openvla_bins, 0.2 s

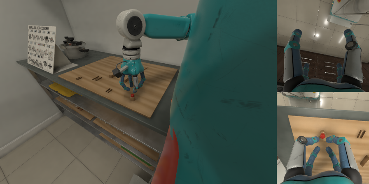R -22 -19 391, 0 79 62, -33 -58 74, 29, tips 0 -22 122, 20 0 122, 0 20 122, -20 0 122. L -345 261 -89, 0 79 61, 87 -31 40, 126, tips 0 73 123, 73 0 123, 0 -73 123, -73 0 123. Base. Head -60 38. Camera 297, 0 -79 -62

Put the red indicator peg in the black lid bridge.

128 131 129 128 128 128 54 128 130 128 129 128 129 128 129 129 127 128 129 128 128 128 128 128 128 255 128 128 128 128 128 128 128 128 128 128 128 128 128 128 128 128 128
